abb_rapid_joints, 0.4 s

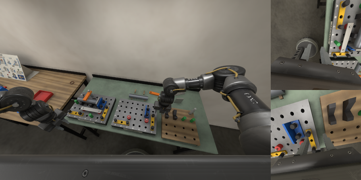R joints 79 26 -112 107 -67 -17 1, 435 -188 151, 0 0 -100, -19 -98 0, 47. L joints 88 78 -112 130 -71 -16 25, 310 449 227, 0 0 -100, 91 -42 0, 32. Torso joints 941. Base. Head 0 51. Camera 127 -1 811, 63 0 -78, 0 -100 0
T_ROB_R: MoveAbsJ [79.5,26.2,-112.2,107.3,-66.8,-16.9,0.6], vmax, fine, tool0;
T_ROB_R: g_MoveTo 47.1;
T_ROB_L: MoveAbsJ [87.8,78.2,-112.2,130.3,-71.0,-15.9,24.7], vmax, fine, tool0;
T_ROB_L: g_MoveTo 31.9;
Set_torso [941.1];
Set_base [0.0,0.0,0.0];
Set_head [0.1,51.1];

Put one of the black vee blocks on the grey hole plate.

T_ROB_R: MoveAbsJ [79.3,35.5,-113.5,101.1,-62.2,-14.1,-15.0], vmax, fine, tool0;
T_ROB_L: MoveAbsJ [87.8,78.1,-112.2,130.2,-71.0,-15.9,24.7], vmax, fine, tool0;
